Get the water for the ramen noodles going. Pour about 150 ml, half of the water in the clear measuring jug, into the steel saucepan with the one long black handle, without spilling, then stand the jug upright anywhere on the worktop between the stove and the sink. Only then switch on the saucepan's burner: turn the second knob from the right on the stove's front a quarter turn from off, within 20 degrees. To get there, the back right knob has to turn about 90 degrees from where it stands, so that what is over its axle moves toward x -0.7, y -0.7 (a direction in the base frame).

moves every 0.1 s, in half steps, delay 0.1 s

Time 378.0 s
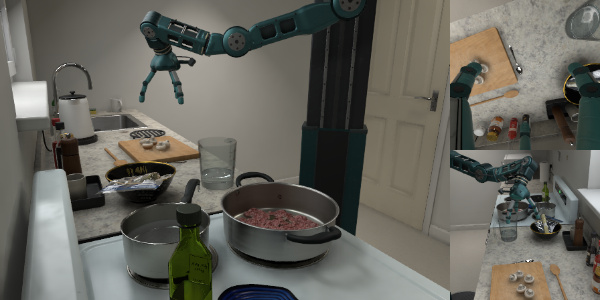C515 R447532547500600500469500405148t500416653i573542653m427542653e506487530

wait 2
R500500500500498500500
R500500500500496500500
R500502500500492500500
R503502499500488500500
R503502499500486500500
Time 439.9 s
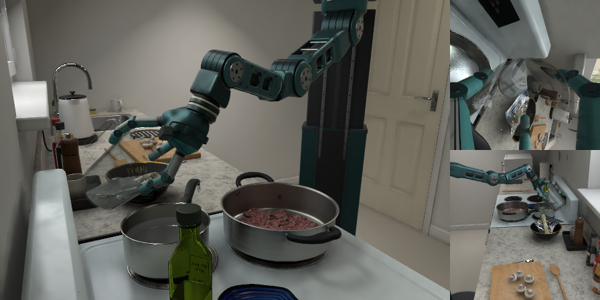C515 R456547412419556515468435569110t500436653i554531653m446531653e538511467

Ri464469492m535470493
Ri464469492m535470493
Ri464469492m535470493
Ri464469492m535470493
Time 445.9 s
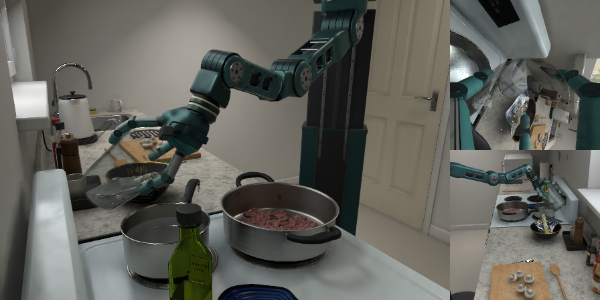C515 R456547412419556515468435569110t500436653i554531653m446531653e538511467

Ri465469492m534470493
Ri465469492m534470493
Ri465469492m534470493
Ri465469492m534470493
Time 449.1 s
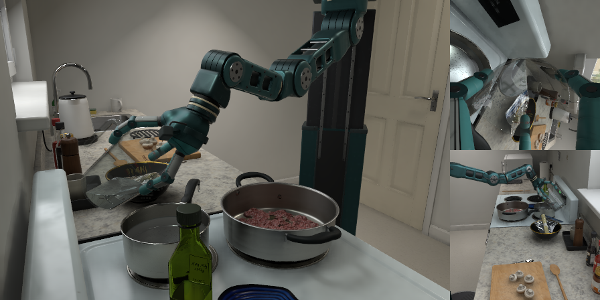C515 R456547412419556515468435569110t500436653i554531653m446531653e538511467

Ri465469492m534470493
Ri465469492m534470493
Ri465469492m534470493
Ri465469492m534470493
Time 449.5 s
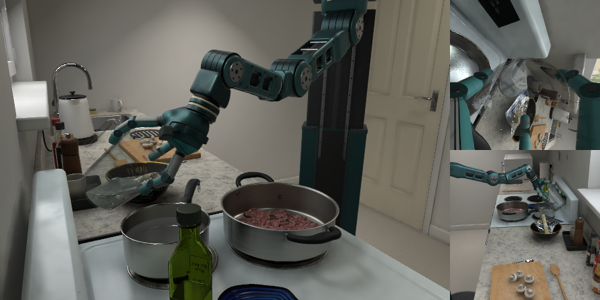C515 R456547412419556515468435569110t500436653i554531653m446531653e538511467

Ri465469492m534470493
Ri465469492m534470493
Ri465469492m534470493
Ri465469492m534470493
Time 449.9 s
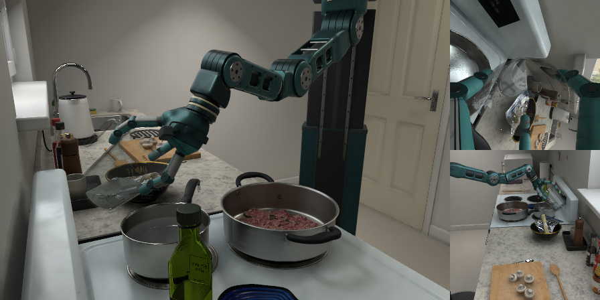C515 R456547412419556515468435569110t500436653i554531653m446531653e538511467

Ri466469492m534470493
Ri466469492m534470493
Ri466469492m534470493
R502500501501500503500i466469492m534470493
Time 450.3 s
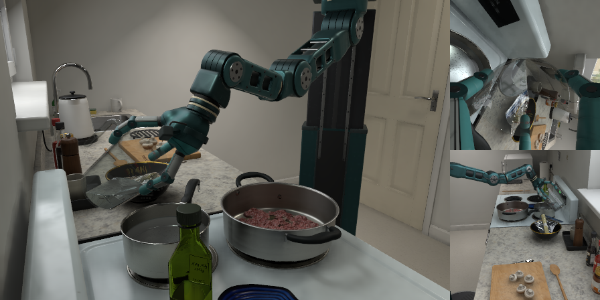C515 R456547412419556515468435569110t500436653i554531653m446531653e538511467

Ri466469492m534470493
R501502498502500505500i466469492m534470493
R502504496502500508500i466469492m534470493
R504506497503500511500i466469492m534470493
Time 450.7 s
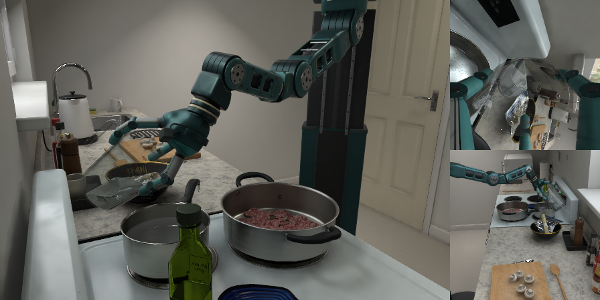C515 R456548412418555515469434569110t500436653i554531653m446531653e538511467

R505506498504500514500i466469492m534470493
R508504498506500514500i466469492m534470493
R508506498506500514500i466469492m534470493
R508504498506500514500i466469492m534470493
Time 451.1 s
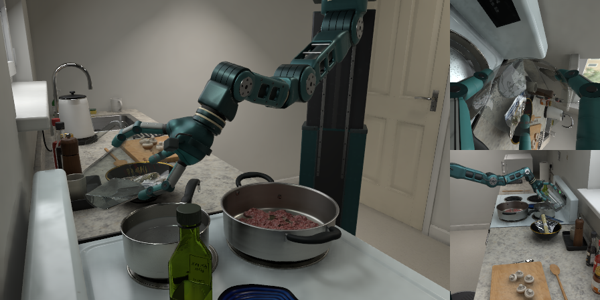C515 R456549412414548517474430567110t500436653i554531653m446531653e541514467

R508504498506500514500i466469492m534470493
R508502498505500516500i466469492m534470493
R510502498503500515500i466469492m534470493
R510498498504500514500i466469492m534469493
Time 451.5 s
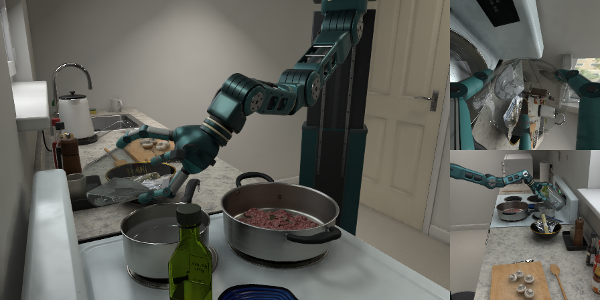C515 R457550411410539518481426564110t500436653i554531653m446531653e544517466

R508496498505500512500i466469492m534469493
R505498498504500509500i466469492m534469493
R504500500502500508500i466469492m534469493
R502500501502500508500i466469492m534469493
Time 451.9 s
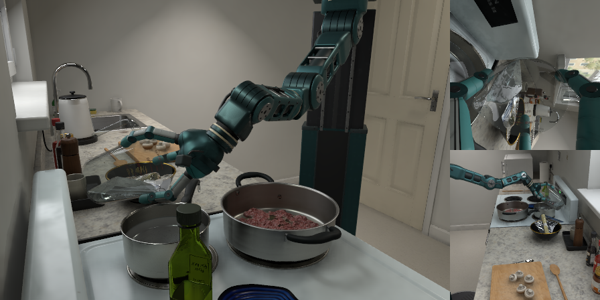C515 R459550410407531519487423562110t500436653i554531653m446531653e546519466

R502498501i466469492m534469493
Ri466469492m534469493
Ri466469492m534469493
Ri466469492m534469493
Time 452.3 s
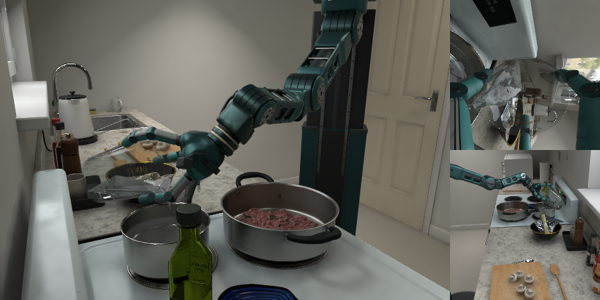C515 R459550411406528520489422561110t500436653i554531653m446531653e547519466

Ri466469492m534469493
Ri466469492m534469493
Ri466469492m534469493
Ri466469492m534469493
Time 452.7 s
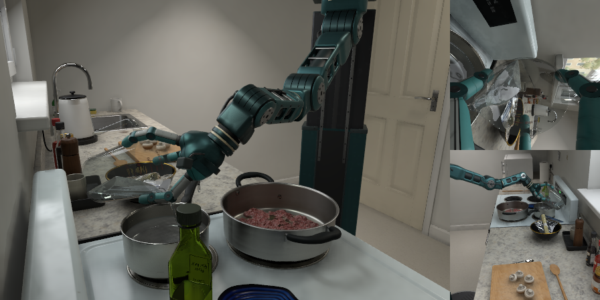C515 R459550411406528520489422561110t500436653i554531653m446531653e547519466

Ri466469492m534469493
Ri466469492m534469493
R502498501500500500500i466469492m534469493
R499498502498500495500i466469492m534469493
